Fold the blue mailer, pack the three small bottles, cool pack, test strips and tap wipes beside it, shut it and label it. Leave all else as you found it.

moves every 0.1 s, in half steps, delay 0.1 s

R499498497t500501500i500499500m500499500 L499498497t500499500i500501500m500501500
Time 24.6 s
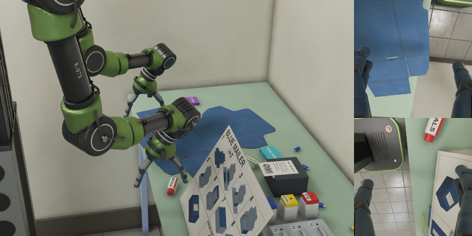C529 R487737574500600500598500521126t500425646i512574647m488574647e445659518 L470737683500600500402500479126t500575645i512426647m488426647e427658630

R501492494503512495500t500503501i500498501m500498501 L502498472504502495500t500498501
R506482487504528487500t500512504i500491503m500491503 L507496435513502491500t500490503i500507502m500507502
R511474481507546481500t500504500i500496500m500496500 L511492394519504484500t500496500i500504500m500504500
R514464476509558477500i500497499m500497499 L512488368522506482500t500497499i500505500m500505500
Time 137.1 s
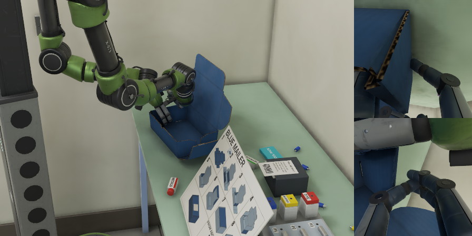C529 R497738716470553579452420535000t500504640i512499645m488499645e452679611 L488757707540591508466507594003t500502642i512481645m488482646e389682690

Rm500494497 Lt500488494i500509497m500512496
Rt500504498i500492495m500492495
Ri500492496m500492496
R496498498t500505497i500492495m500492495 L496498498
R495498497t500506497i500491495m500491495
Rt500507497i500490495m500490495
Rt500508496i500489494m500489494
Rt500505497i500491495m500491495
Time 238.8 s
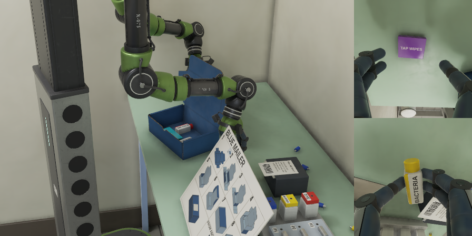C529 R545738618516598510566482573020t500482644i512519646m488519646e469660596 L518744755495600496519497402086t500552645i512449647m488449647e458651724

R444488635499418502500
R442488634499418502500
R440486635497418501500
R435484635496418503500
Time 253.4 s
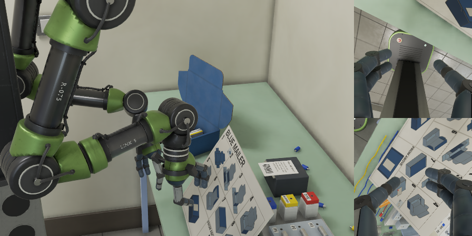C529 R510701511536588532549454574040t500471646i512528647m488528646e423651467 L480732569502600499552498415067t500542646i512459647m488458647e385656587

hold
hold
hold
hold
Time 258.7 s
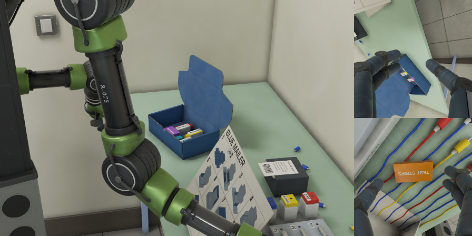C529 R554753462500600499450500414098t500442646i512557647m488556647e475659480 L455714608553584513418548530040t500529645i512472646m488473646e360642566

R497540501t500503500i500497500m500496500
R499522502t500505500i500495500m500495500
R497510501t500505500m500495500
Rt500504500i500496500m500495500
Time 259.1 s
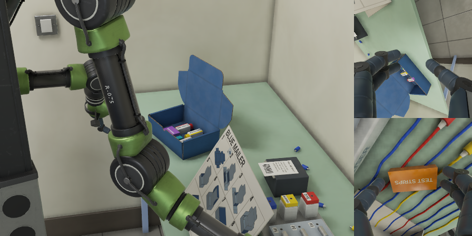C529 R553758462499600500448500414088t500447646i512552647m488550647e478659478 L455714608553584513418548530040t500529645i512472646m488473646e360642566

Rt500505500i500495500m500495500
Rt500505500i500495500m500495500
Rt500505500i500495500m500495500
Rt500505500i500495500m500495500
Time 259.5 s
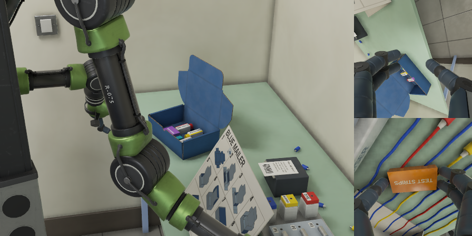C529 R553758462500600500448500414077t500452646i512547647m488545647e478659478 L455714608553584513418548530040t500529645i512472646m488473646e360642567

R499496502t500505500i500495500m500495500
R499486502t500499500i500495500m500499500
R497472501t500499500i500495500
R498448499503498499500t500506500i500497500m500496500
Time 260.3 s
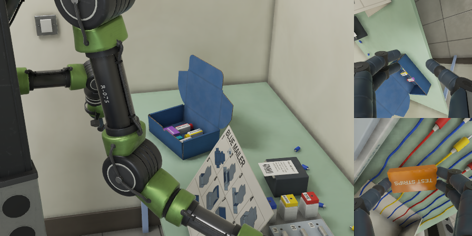C529 R553748462501600502449502414068t500458645i512543647m488543647e473660480 L455714608553584513418548530040t500529645i512472646m488473646e360642567

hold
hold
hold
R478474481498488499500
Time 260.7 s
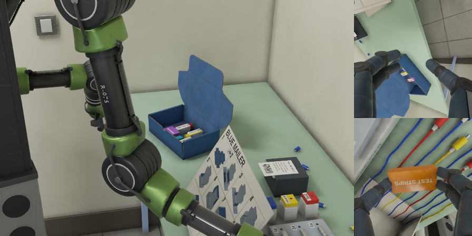C529 R553747462500600503449502414067t500458645i512543647m488543646e473659480 L455714608553584513418548530040t500529645i512472646m488473646e360642567

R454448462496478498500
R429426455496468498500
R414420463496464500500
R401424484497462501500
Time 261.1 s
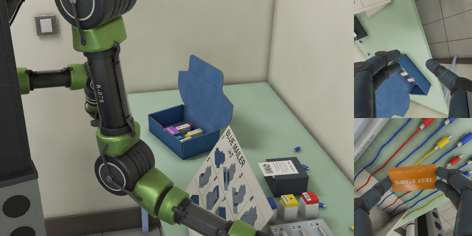C529 R545738456501600501462502408031t500478641i512527645m488526644e467660483 L455714608553584513418548530040t500529645i512472646m488473646e360642567

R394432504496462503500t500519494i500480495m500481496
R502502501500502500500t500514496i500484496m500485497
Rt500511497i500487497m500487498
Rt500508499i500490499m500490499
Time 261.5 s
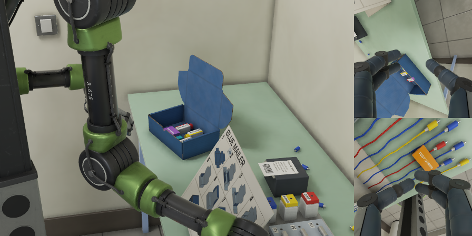C529 R539734455502600500469501405000t500497636i512507640m488507640e463661485 L454714609553584512418548530040t500529645i512472646m488473646e360642567

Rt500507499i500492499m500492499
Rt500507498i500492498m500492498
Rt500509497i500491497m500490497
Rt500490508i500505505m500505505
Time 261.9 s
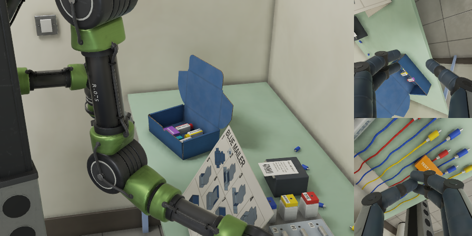C529 R541735455501600501466501406000t500498637i512504641m488504641e464660484 L455714608553584513418548530040t500529645i512472646m488473646e360642566

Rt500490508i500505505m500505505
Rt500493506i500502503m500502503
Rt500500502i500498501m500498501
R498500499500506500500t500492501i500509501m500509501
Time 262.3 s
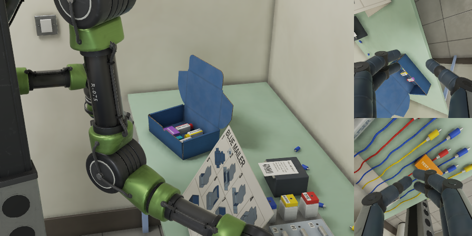C529 R541735455501600501466501406000t500490645i512507646m488507646e464660484 L455714608553584513418548530040t500529645i512472646m488473646e360642567

R492502494499520502500t500483500i500518500m500519500
R485504489497536501500t500475500i500526500m500522500
R481506484497548501500t500473500i500528500m500525500
R479510483497554501500t500473500i500529500m500529500
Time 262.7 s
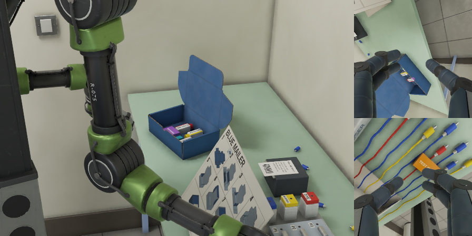C529 R540736453501600500452500412045t500467646i512531647m488528647e462661486 L455714608553584513418548530040t500529645i512472646m488473646e360642567

R479512483497556501500t500474500i500527500m500530500
R480516482498556499500
R480518482500556500500
R480522482501556498500
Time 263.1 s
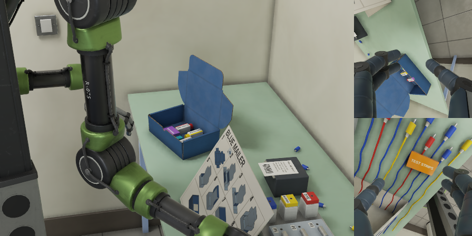C529 R536738451500600499427499431097t500442646i512557647m488557647e457661489 L455714608553584513418548530040t500529645i512472646m488473646e360642567

R481526484501554498500
R483532485501550498500
R484540488503544499500
R487546489501536498500
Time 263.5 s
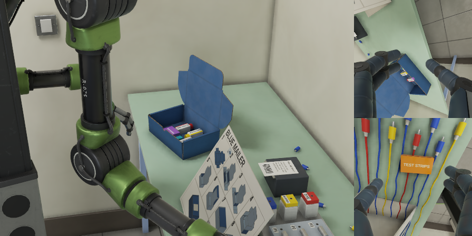C529 R534743448500600500411500455099t500441646i512557647m488558647e454660491 L455714608553584513418548530040t500529645i512472646m488473646e360642567

R492556494500526500500
R496560498
R500560500497508501500
R500552500t500504500i500496500m500496500
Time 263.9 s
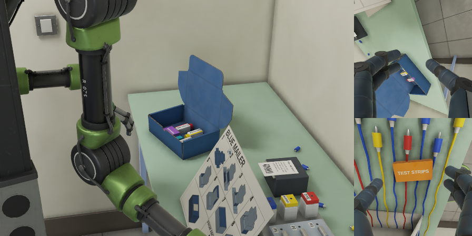C529 R533752447500600501406500466099t500441646i512557647m488558647e456660490 L455714608553584513418548530040t500529645i512472646m488473646e360642566

R500542500
R500528500500500500500t500504500i500495500m500496500
R500516500t500504500i500495500m500495500
Rt500504500i500495500
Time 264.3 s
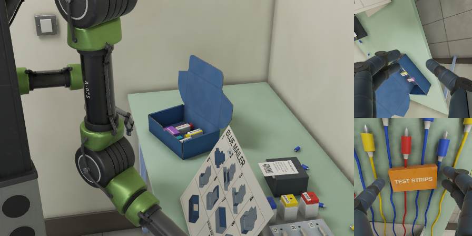C529 R533758447500600500406500466090t500446646i512552647m488553647e458661488 L455714608553584513418548530040t500529645i512472646m488473646e360642566

Rt500504500i500495500m500495500
Rt500504500i500495500m500495500
Rt500504500i500495500m500495500
Rt500504500i500495500m500495500
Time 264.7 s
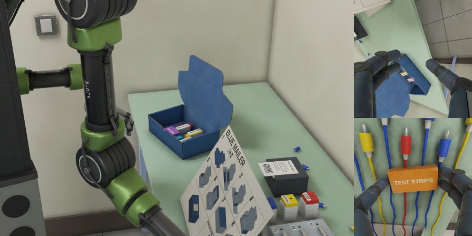C529 R533759447500600500406500466079t500451646i512547647m488548647e458661488 L455714608553584513418548530040t500529645i512472646m488473646e360642567

Rt500504500i500495500m500495500
R500494500t500505500i500495500m500495500
R500484500i500495500m500495500
R500466500t500502500i500498500m500498500
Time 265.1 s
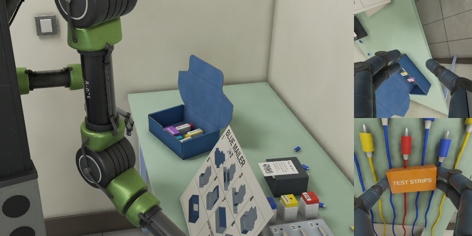C529 R533758447500600500406500466072t500454646i512543647m488543647e458661488 L455714608553584513418548530040t500529645i512472646m488473646e360642567

R497442501501500498500t500514499i500490499m500490499
R497432501500498496500t500525496i500482498m500482498
R497448501t500530493i500477496m500477496
Rt500528494i500476496
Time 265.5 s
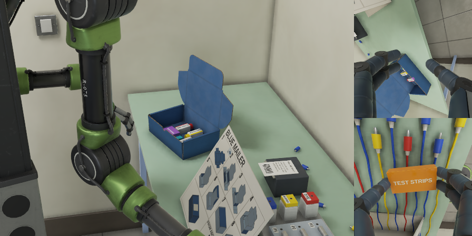C529 R533749447502600500406502465068t500457645i512542647m488543647e454660492 L455714608553584513418548530040t500529645i512472646m488473646e360642567

R500490500t500529493i500474495m500474495
Rt500528494
hold
hold
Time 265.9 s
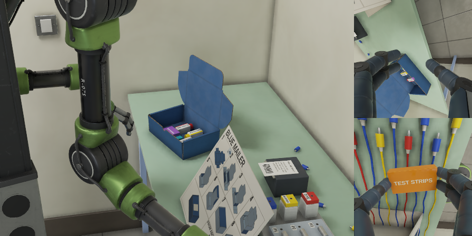C529 R533748447502600500406502465067t500458645i512542646m488542646e454660492 L455714608553584513418548530040t500529645i512472646m488473646e360642567

hold
R488472516500482500500
R476444535500462500500
R464422552497446501500
R460418561497438501500
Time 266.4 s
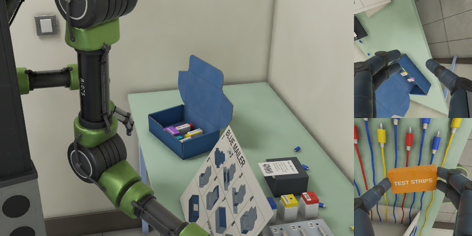C529 R531743450502600500411502455067t500458645i512542646m488542646e450660495 L455714608553584513418548530040t500529645i512472646m488473646e360642567

R457422570499434502500
R457428577501432503500
R458436584503432504500
R458444588502432505500
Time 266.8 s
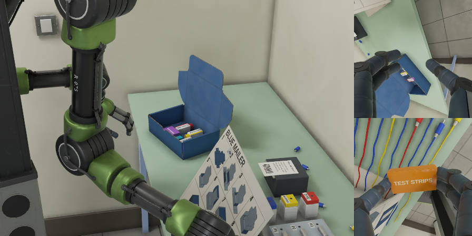C529 R525732460502600499429500429067t500458645i512542646m488542646e445659498 L454714609553584513418548530040t500529645i512472646m488473646e360642567

R459454596504432506500
R460462598505430507500
R462470602506430510500
R466478603506430510500
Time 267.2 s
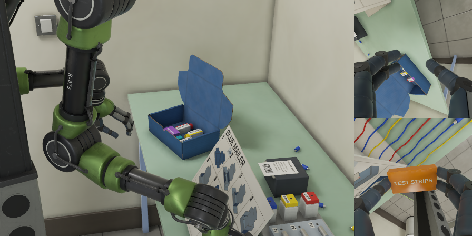C529 R518723474499600500461500408067t500458645i512542646m488542646e437657499 L455714609553584513418548530040t500529645i512472646m488473646e360642567

R470484605507432512500
R472490609507432512500
R473492611506436510500
R472494613508440506500
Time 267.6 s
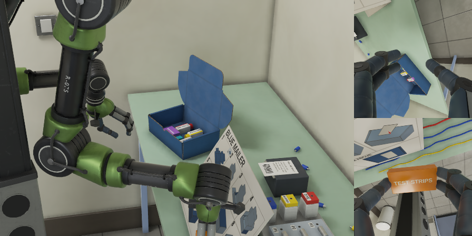C529 R512720493492600501502501400067t500458645i512542646m488542646e434657491 L454714609553584513418548530040t500529645i512472646m488473646e360642567

R469494611510446503500
R468494604511454501500
R475494575509468500500
R486496544
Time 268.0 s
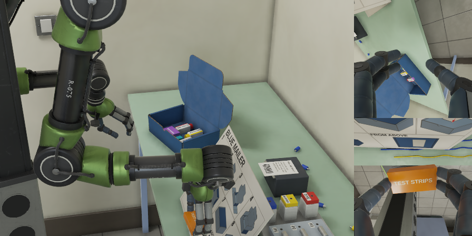C529 R508719510490599502531505405067t500458645i512542646m488542646e434657484 L455714609553584513418548530040t500529645i512472646m488473646e360642567

hold
hold
hold
hold
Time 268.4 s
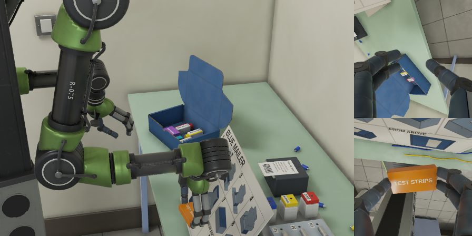C529 R507719514490599504536507407067t500458645i512542646m488542646e434657483 L455714609553584513418548530040t500529645i512472646m488473646e360642567

hold
hold
R501500498
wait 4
R500500500 B502506500
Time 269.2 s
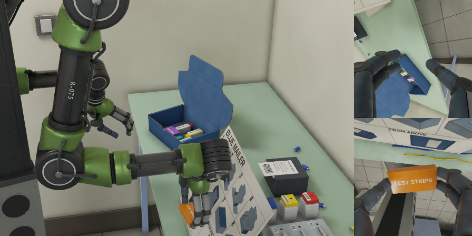C529 R507719514490599504536507407067t500458645i512542646m488542646e434657483 L455714609553584513418548530040t500529645i512472646m488473646e360642567

B504517500
B507529500
B510539500
B512548500
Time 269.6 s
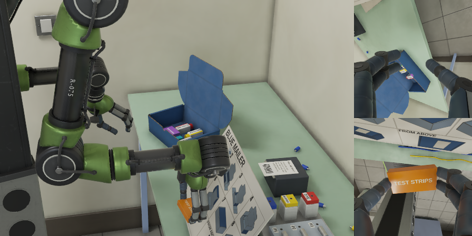C529 R505719524490599504536508407067t500458645i512542646m488542646e432657494 L452714618553584513418548531040t500529645i512472646m488473646e358642577

B514556500
R501500503 B515560500
B515561500
B514560500
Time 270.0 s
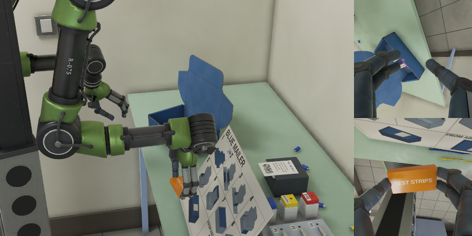C529 R500719547490599504536507407067t500458645i512542646m488542646e428657513 L448714642553584512418548530040t500529645i512472646m488473646e354642596

B514557500
B513551500
B511543500
B508533500
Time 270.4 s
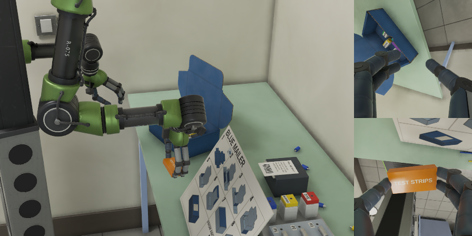C529 R495719573490599503536507407067t500458645i512542646m488542646e422657542 L442714668553584512418548530040t500529645i512472646m488473646e348642625

B505522500
B503511501
B504509505
B510518514
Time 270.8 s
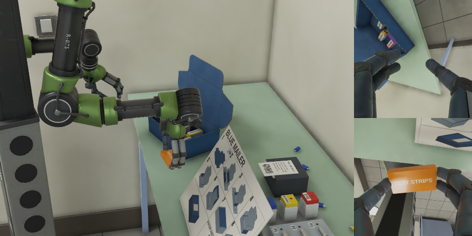C529 R494719580490599504536507407067t500458645i512542646m488542646e422657549 L441714675553584513418548530040t500529645i512472646m488473646e346642633

B517532523
B521541528
B521541528
R499498515498500499500 B517534523
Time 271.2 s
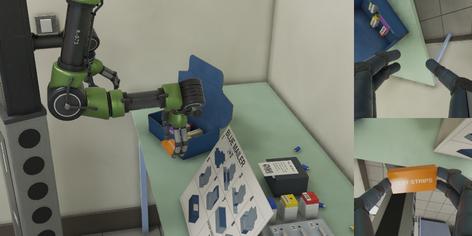C529 R495719605490599503543507410067t500458645i512542646m488542646e425657567 L435714695552584517415548523040t500529645i512472646m488473646e345642644

B510519513
hold
hold
hold
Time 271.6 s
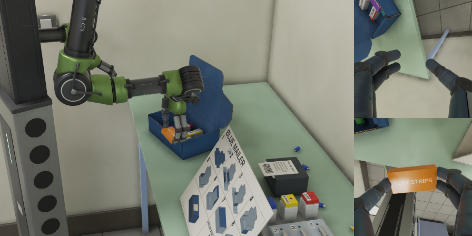C529 R495719612490599503545507411067t500458645i512542646m488542646e425657574 L432714701552584518415548522040t500529645i512472646m488473646e342642651

hold
hold
hold
hold
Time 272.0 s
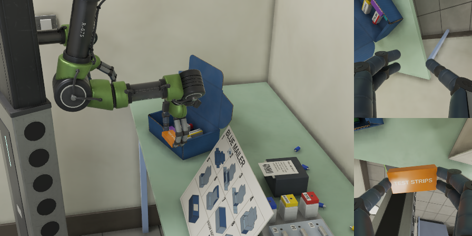C529 R495719611490599503545507411067t500458645i512542646m488542646e426657573 L433714700552584518415548522040t500529645i512472646m488473646e343642648

hold
hold
hold
hold
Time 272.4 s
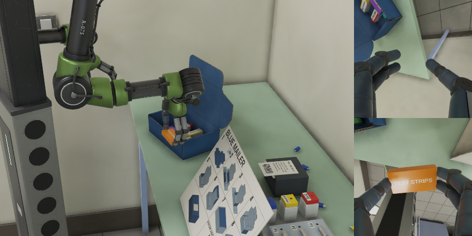C529 R495719612490599503545507411067t500458645i512542646m488542646e426657574 L433714700552584518415548522040t500529645i512472646m488473646e343642649

R500500500
hold
R501502512
R503514546500498500500
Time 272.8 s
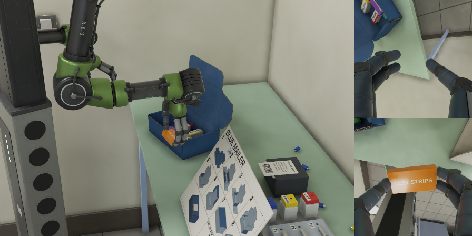C529 R495719612490599503545507411067t500458645i512542646m488542646e426657573 L433714700552584518415548522040t500529645i512472646m488473646e343642649

R506528585499494497500
R505538620
R503538641500494496500
R501536656503494495500
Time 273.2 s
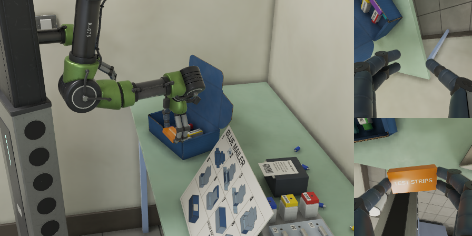C529 R496724628491600501548505412067t500458645i512542646m488542646e435659571 L433714700552584518415548522040t500529645i512472646m488473646e343642649

R500532662503494495500
R497528667503494493500
R496526666503496493500
R494526661503496493500
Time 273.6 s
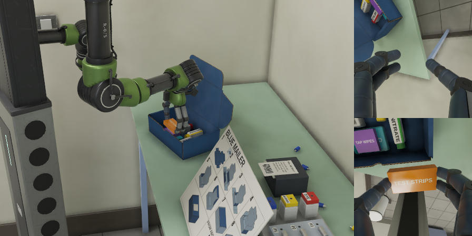C529 R496729654494600501551504414067t500458645i512542646m488542646e449661578 L433714700552584518415548522040t500529645i512472646m488473646e343642649

R493526650505496494500
R492530632505496494500
R493538607503496495500
R495552571500498496500
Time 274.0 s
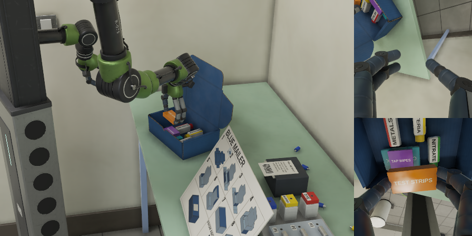C529 R495735676498600502553503415067t500458645i512542646m488542646e458660591 L433714701552584518415548522040t500529645i512472646m488473646e343642649

R497564539497500496500
R498572514495502496500
R498570504
R500554500
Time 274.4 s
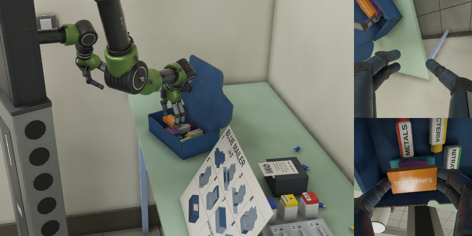C529 R495746681500600500552500415067t500458645i512542646m488542646e462658598 L433714701552584518415548522040t500529645i512472646m488473646e343642649

R499534497t500520497i500481497m500482497
R500516500t500506500i500494500m500495500
R499504497500500500500t500499500i500501500m500501500
R499498497t500498500i500502500m500502500
